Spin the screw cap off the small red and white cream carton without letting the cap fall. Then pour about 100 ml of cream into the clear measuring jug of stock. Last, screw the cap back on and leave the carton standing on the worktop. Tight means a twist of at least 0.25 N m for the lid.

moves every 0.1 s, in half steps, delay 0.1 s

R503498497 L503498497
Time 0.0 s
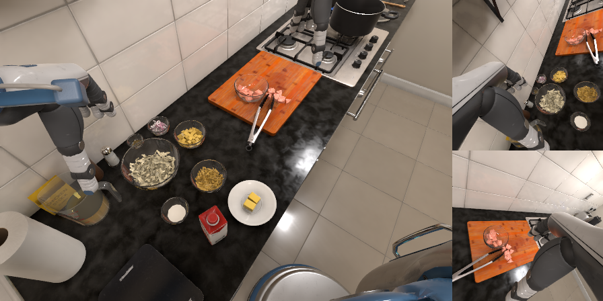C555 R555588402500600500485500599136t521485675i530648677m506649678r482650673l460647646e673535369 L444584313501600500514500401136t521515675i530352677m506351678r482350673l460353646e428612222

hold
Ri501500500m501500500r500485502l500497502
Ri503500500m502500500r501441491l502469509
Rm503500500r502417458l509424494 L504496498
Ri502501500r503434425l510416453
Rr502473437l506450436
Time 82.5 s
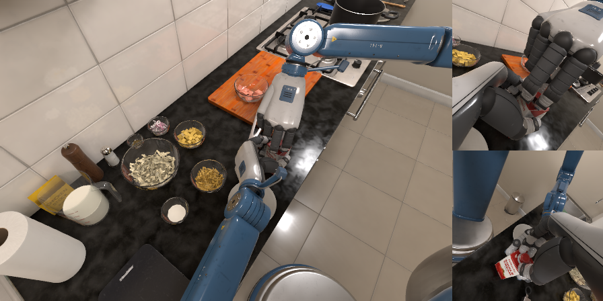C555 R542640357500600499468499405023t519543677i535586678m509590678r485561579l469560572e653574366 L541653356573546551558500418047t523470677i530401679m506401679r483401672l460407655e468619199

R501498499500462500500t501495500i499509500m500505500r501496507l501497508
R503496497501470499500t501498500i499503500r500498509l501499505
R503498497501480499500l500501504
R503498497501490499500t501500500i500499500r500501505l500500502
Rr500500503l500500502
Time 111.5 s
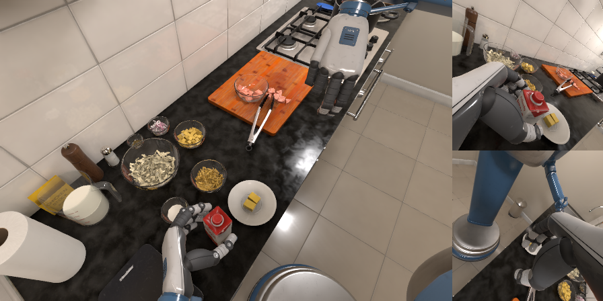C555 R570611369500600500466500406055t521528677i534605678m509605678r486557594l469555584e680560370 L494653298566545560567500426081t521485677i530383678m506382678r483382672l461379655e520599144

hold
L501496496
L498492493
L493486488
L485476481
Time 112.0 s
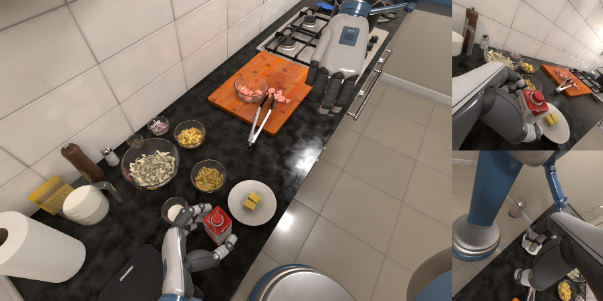C555 R570611369500600500466500406055t521528677i534605678m509605678r486557594l469555584e680560370 L494653298566545560567500426081t521485677i530383678m506382678r483382672l461379655e520598143

L475466474
L466458466
L463450463
L466444463
L469436468
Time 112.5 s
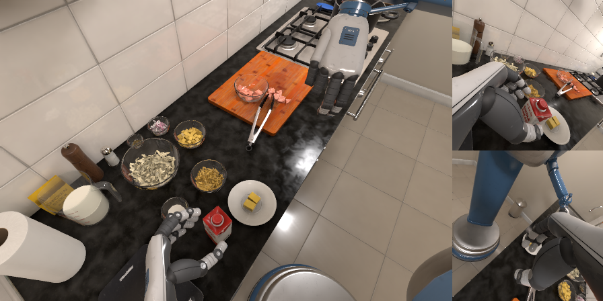C555 R570611369500600500466500406055t521528677i534605678m509605678r486557594l469555584e680560370 L486643290565546560568500426081t521485677i530383678m506382678r483382672l461379655e520591138

L474426475e501478487
L480420481e510490493
L487424488
L494436492
L497454494e499498499
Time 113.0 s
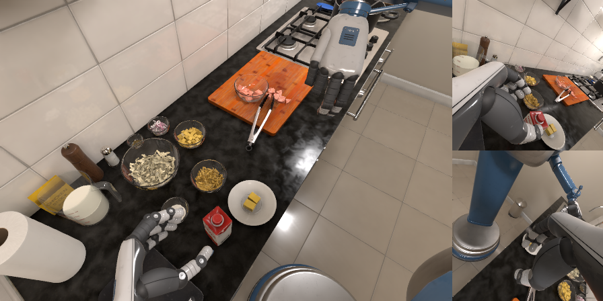C555 R570611369500600500466500406055t521528677i534605678m509605678r486557594l469555584e680560370 L480627285565546560568500426081t521485677i530383678m506382678r483382672l461379655e521586135

L500474497e506512505
L501488499
hold
hold
hold
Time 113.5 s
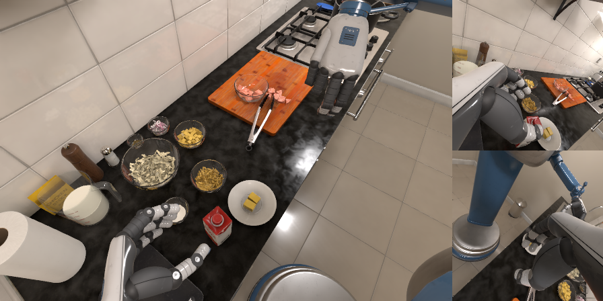C555 R570611369500600500466500406055t521528677i534605678m509605678r486557594l469555584e680560370 L480621285566546560567500426081t521485677i530383678m506382678r483382672l461379655e521586135

hold
hold
hold
hold
hold
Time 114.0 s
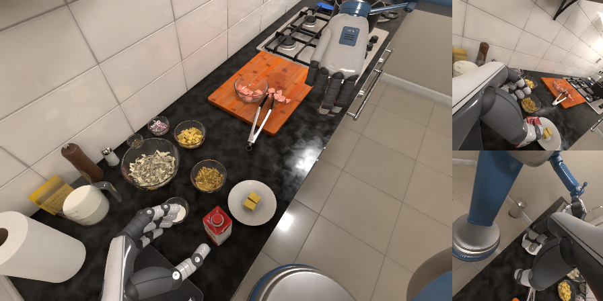C555 R570611369500600500466500406055t521528677i534605678m509605678r486557594l469555584e680560370 L480621285566545560567500426081t521485677i530383678m506382678r483382672l461379655e521586135

hold
hold
hold
hold
hold
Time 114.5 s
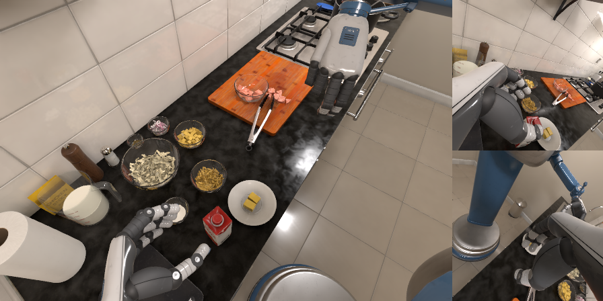C555 R570611369500600500466500406055t521528677i534605678m509605678r486557594l469555584e680560370 L480621285566545560567500426081t521485677i530383678m506382678r483382672l461379655e521586135

hold
hold
hold
hold
hold
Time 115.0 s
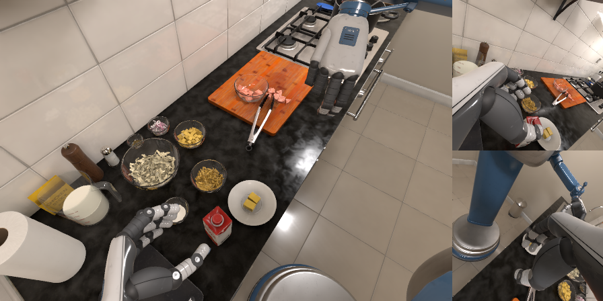C555 R570611369500600500466500406055t521528677i534605678m509605678r486557594l469555584e680560370 L480621285566545560567500426081t521485677i530383678m506382678r483382672l461379655e521586135

done
